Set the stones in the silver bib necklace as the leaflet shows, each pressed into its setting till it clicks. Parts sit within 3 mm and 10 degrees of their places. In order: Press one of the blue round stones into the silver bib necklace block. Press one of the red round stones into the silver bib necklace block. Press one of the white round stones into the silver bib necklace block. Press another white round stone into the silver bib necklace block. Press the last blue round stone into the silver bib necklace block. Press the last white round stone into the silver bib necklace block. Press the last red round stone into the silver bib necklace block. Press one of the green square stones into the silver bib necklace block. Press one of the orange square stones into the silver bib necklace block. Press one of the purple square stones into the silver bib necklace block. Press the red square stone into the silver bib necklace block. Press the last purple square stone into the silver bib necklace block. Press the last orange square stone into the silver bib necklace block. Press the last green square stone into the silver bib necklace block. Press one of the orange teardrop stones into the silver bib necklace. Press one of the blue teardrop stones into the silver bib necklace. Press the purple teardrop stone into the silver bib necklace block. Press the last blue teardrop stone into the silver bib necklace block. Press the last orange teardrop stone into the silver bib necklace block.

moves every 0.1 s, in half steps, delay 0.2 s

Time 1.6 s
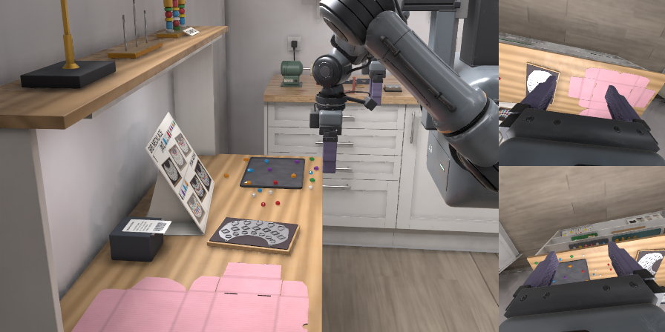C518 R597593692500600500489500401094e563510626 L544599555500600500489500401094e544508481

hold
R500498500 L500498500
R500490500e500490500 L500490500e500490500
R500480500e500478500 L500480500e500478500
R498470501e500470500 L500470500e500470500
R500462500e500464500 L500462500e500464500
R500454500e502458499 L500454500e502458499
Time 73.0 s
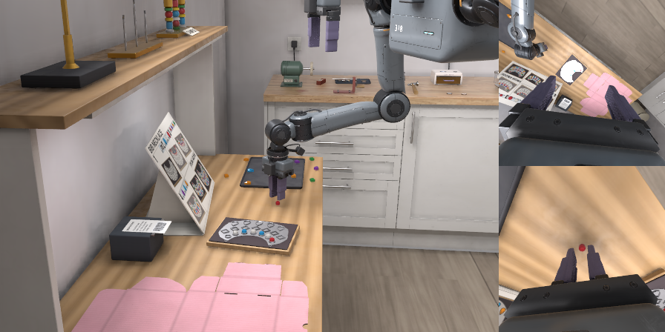C518 R519666669500600500569500428024e607592677 L544540607500600500531500405094e574449541

hold
R500510500
R502518499
R502518499
R500514500
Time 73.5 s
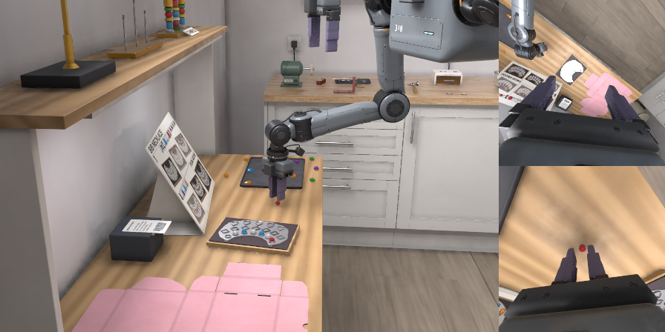C518 R519666669500600500569500428024e607592678 L544540607500600500531500405094e574449541

R498510499
R499506498e499500490
Re501500489
hold
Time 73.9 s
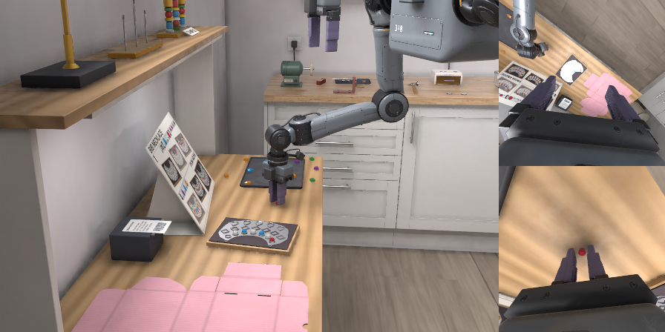C518 R519670669500600500569500428024e606592678 L544540608500600500531500405094e574449541

R501500502500500500500
R501500502500500500476
hold
hold
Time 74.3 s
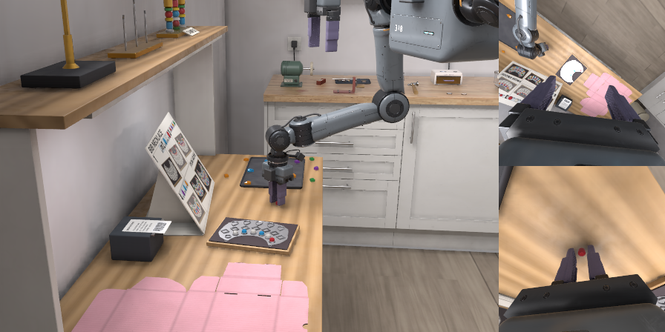C518 R519670669500600500569500428024e606592677 L544540608500600500531500405094e574449541

hold
hold
hold
hold
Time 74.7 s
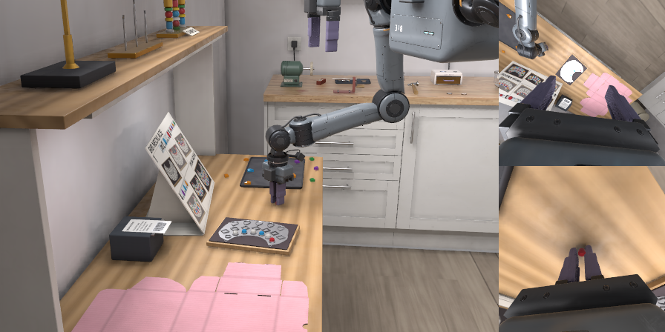C518 R519670669500600500569500428013e606592677 L544540608500600500531500405094e574449541

hold
R500488500
R497476497
R492470486
R483468469
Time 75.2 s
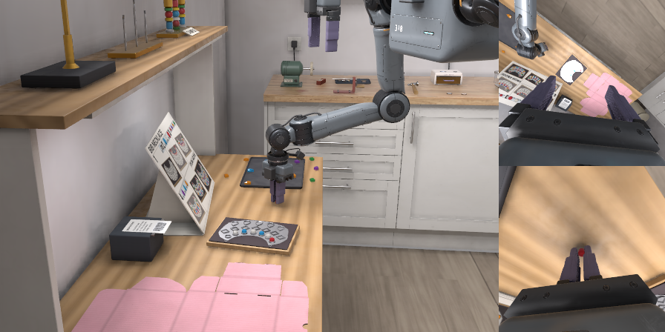C518 R519669669500600500569500428012e607592677 L544540607500600500531500405094e574449541

R468468442
R455472417
R446478399500498500500
R441482390
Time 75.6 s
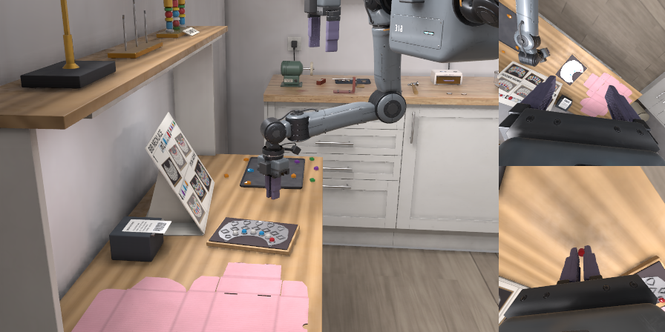C518 R514662660500600500569500428012e603592676 L545540608500600500531500405094e574449541

R438486386
R440492386498498501500
R444498385
R446502386498498501500
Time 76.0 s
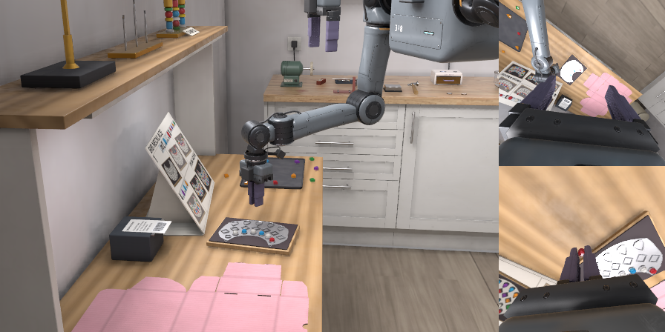C518 R500658636500600500570500429012e586592671 L544540607500600500531500405094e574449541

R449502396
R455500411500498500500
R467502430
R475504447
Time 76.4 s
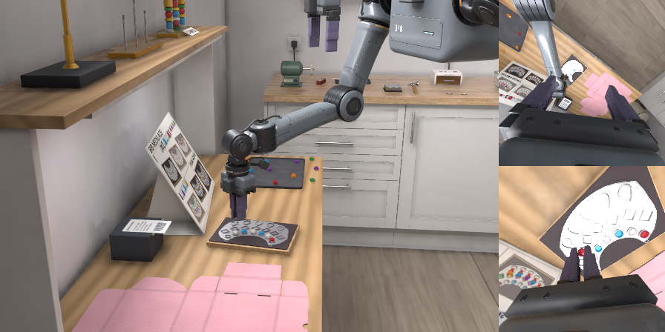C518 R489659612500600500571500430012e567586658 L544540607500600500531500405094e574449541

R484508465
R490508478
R495508489
R497508495
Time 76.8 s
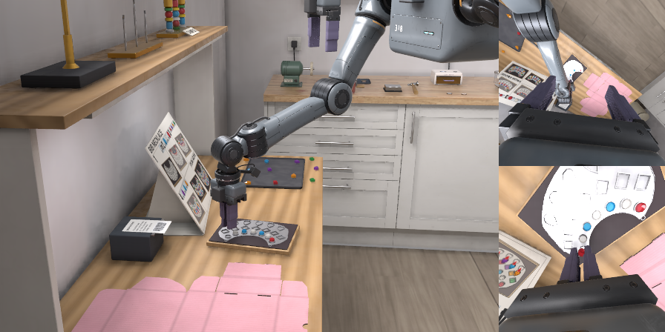C518 R483660602500600500571500430012e557579648 L544540607500600500531500405094e574449541

R498506499
hold
R500502500
hold
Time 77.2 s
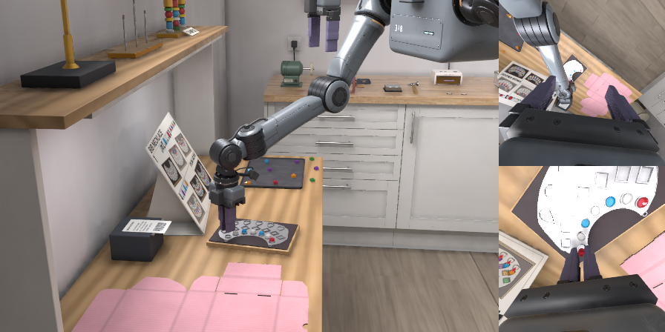C518 R483661600500600500571500430012e555577647 L544540607500600500531500405094e574449541

hold
R500500500
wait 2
R500506500
R500512500
R499512498
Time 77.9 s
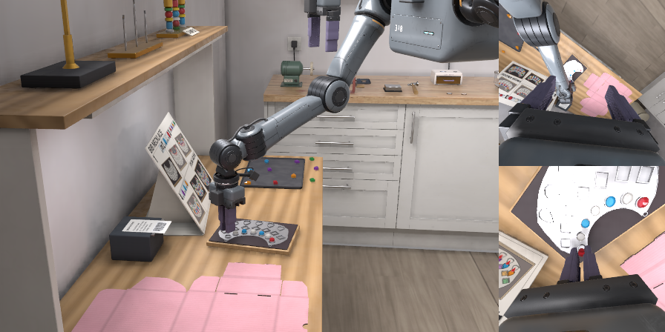C518 R483662600500600500571500430012e554577646 L544540607500600500531500405094e574449541

R500510500
R500508500
R500508500
R499508498
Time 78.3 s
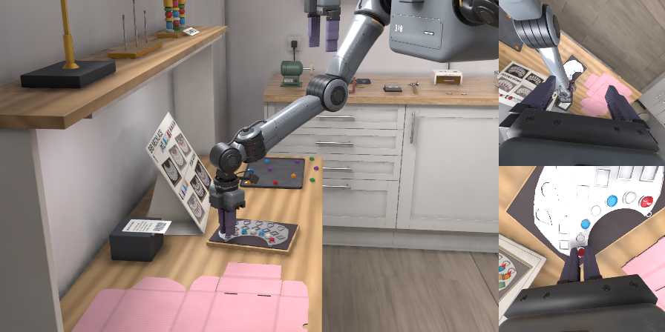C518 R483664600500600500571500430012e553576646 L544540607500600500531500405094e574449541

R500508500
R500506500
R500506500
hold
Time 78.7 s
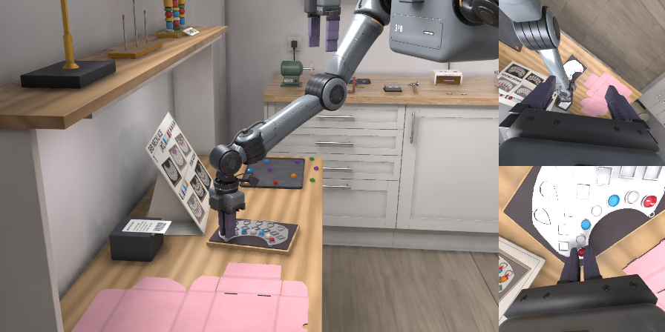C518 R483665600500600500571500430012e552575645 L544540608500600500531500405094e574449541

hold
R500502500
R500500500
hold
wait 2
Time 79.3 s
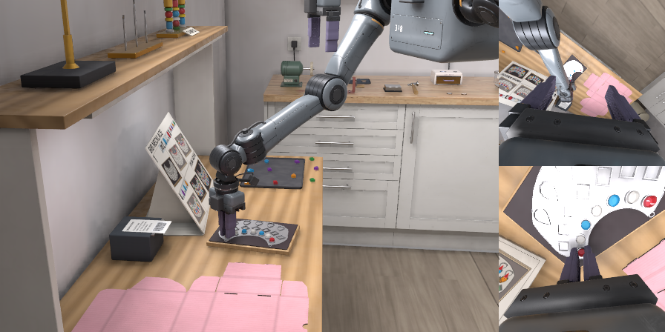C518 R483665600500600500571500430012e553575645 L545540608500600500531500405094e574449541

R500502500500500500514
R500502500500500500505
hold
hold
R500502500
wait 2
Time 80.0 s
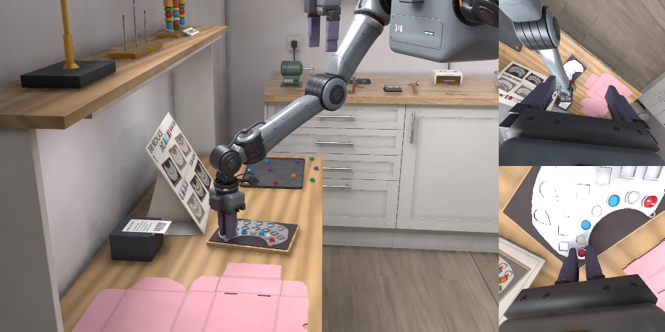C518 R483666600500600500571500430017e552575645 L544540607500600500531500405094e574449541

hold
R499488498
R500476500
R502470516500496500500
R504470538500492500508
R506478569500486500500
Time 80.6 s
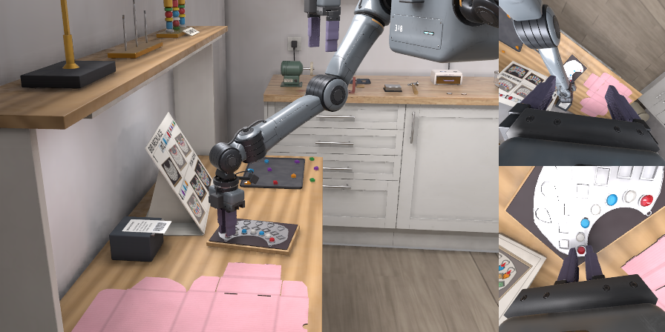C518 R483663600500600500571500430017e554576646 L544540607500600500531500405094e574449541

R509486593500482500500
R514494614500478500500
R517498626500474500500
R521502631500474500500
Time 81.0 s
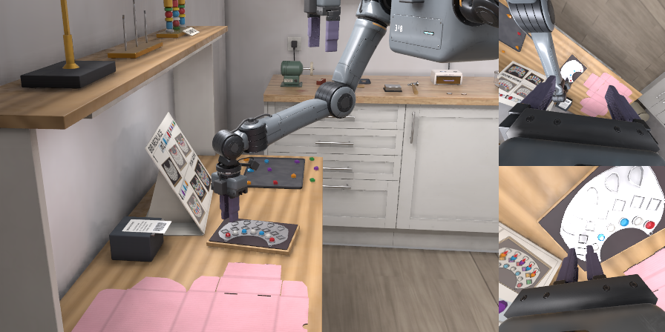C518 R484658614500600499578500437025e562584656 L544540607500600500531500405094e574449541

R525504632500474500500
R535504629501474498500
R541502628502474499500
R545500622500474500500
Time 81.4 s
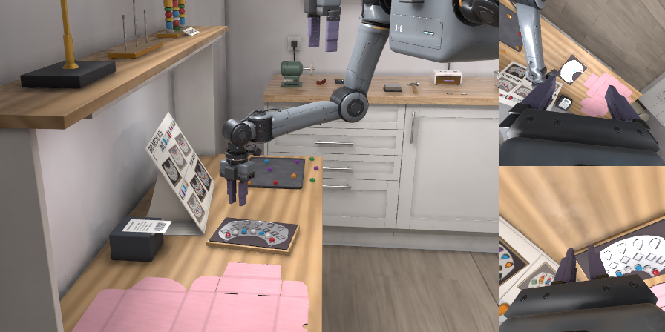C518 R489658642500600499589500454025e574590670 L544540608500600500531500405094e574449541

R553500620500474500500
R564502613500474500500
R571502609502474499500
R578502605501474498500
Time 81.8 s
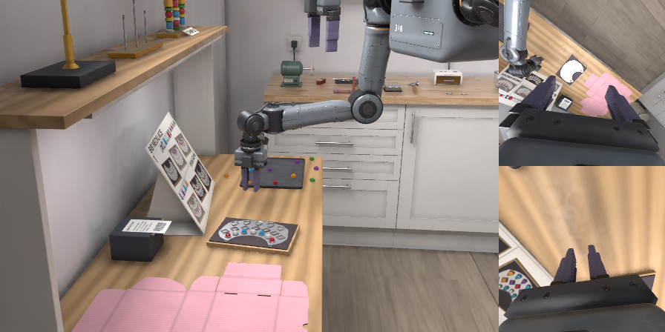C518 R498658666500600499596500471025e588592676 L544540608500600500531500405094e574449541

R583504602499474498500
R590508596500474500500
R595512592502474499500
R599516589502474499500
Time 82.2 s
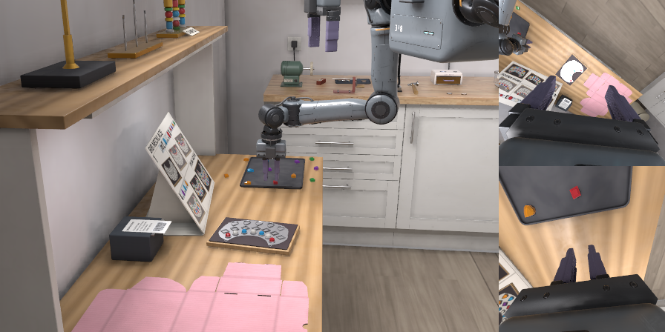C518 R515658690500600499600500490025e601592674 L544540608500600500531500405094e574449541

R597518584500476500500
R586518572500478500500
R572516559500482500500
R551514542500488500500e522494513
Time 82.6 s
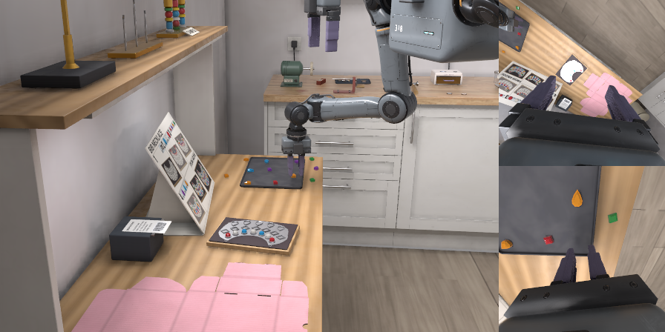C518 R539661712500600500599500513025e612591673 L544540607500600500531500405094e574449541

R532512527500492500500e518496512
R516510512e514496513
R508508506501498498500e509498510
R501506502e503498505
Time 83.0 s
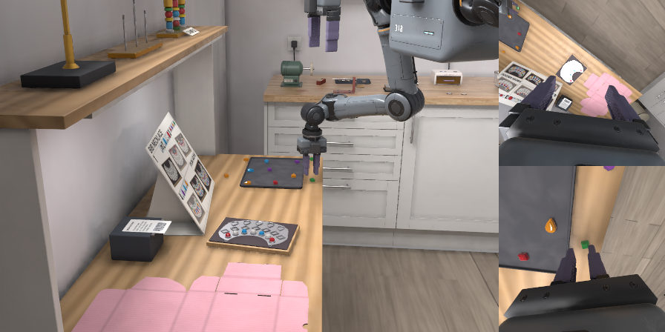C518 R551665722500600499597500523025e617590676 L544540607500600500531500405094e574449541

R498504501500500500500e501498504
hold
hold
hold
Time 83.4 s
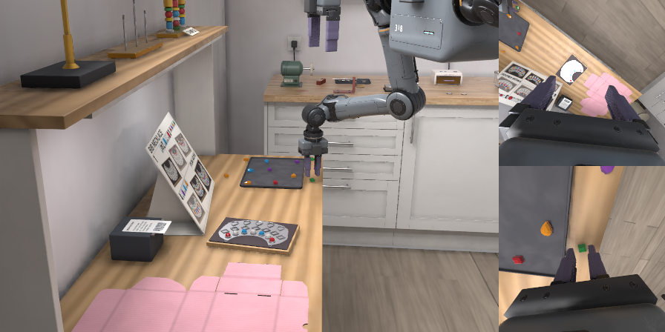C518 R552666723501600500597500524025e618589677 L544540607500600500531500405094e574449541

R500508500
R498516501
R500518500
R500516500
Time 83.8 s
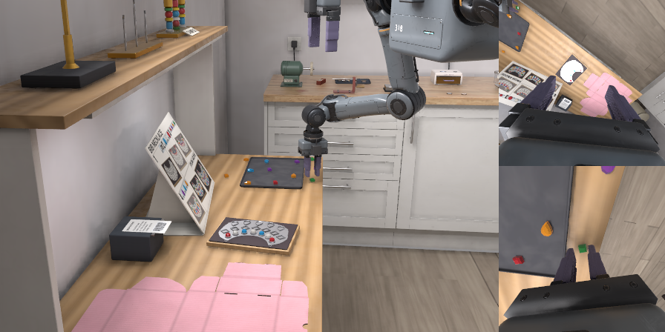C518 R552666723500600500597500524025e619589678 L544540607500600500531500405094e574449541

R500510500
R500506500
hold
hold
